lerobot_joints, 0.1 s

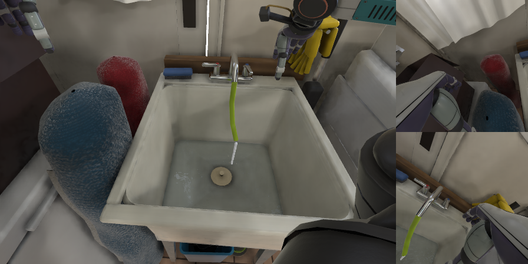R joints 70 109 -62 121 63 -77 74, 361 -565 468, 1 -2 -100, 57 -82 2, 93, tips 15 -9 122, 22 104 119, 4 105 123, -13 105 119, -29 102 98. L joints 88 -2 -46 83 33 -115 52, 584 -75 597, 0 0 -100, -100 0 0, 93, tips 15 10 122, 21 -103 119, 4 -105 123, -13 -106 119, -28 -102 98. Torso joints 357. Camera 118 -53 717, 53 -46 -71, -65 -76 0
{"right_j1.pos": 69.5, "right_j2.pos": 109.5, "right_j3.pos": -61.6, "right_j4.pos": 121.2, "right_j5.pos": 62.6, "right_j6.pos": -76.9, "right_j7.pos": 73.8, "right_grip.pos": 100, "right_thumb_x.pos": 14.7, "right_thumb_y.pos": -9.5, "right_thumb_z.pos": 121.8, "right_index_x.pos": 21.7, "right_index_y.pos": 103.5, "right_index_z.pos": 119.0, "right_middle_x.pos": 4.1, "right_middle_y.pos": 105.2, "right_middle_z.pos": 123.1, "right_ring_x.pos": -12.7, "right_ring_y.pos": 105.1, "right_ring_z.pos": 119.2, "right_little_x.pos": -28.6, "right_little_y.pos": 101.6, "right_little_z.pos": 98.4, "left_j1.pos": 87.7, "left_j2.pos": -1.7, "left_j3.pos": -45.7, "left_j4.pos": 82.7, "left_j5.pos": 33.4, "left_j6.pos": -115.0, "left_j7.pos": 51.9, "left_grip.pos": 100, "left_thumb_x.pos": 15.0, "left_thumb_y.pos": 9.7, "left_thumb_z.pos": 122.0, "left_index_x.pos": 21.3, "left_index_y.pos": -103.4, "left_index_z.pos": 119.0, "left_middle_x.pos": 4.0, "left_middle_y.pos": -104.9, "left_middle_z.pos": 122.9, "left_ring_x.pos": -12.6, "left_ring_y.pos": -105.6, "left_ring_z.pos": 119.4, "left_little_x.pos": -28.4, "left_little_y.pos": -101.5, "left_little_z.pos": 98.4, "t1.pos": 357.1}

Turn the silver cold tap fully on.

{"done": true}
